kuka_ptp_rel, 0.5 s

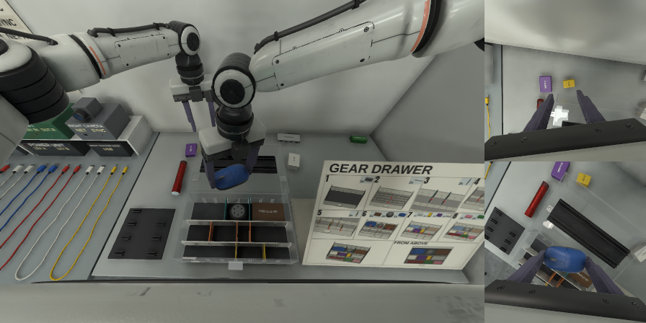R joints 116 8 -114 100 115 -63 55, 388 31 142, -1 8 -100, 45 -89 -8, 98. L joints 98 14 -104 52 103 -85 52, 607 139 136, 0 0 -100, 26 -96 0, 58. Torso joints 395. Base. Head 0 52. Camera 145 0 516, 62 0 -79, 0 -100 0

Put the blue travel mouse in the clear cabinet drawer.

R: PTP_REL {A1 2.17, A2 -7.04, A3 -0.69, A4 1.57, A5 0.92, A6 7.79, A7 23.55}
R: GRIP(91.3)
L: PTP_REL {A1 0.04, A2 -0.01, A3 0.01, A4 -0.04, A5 0.03, A6 -0.05, A7 -0.03}
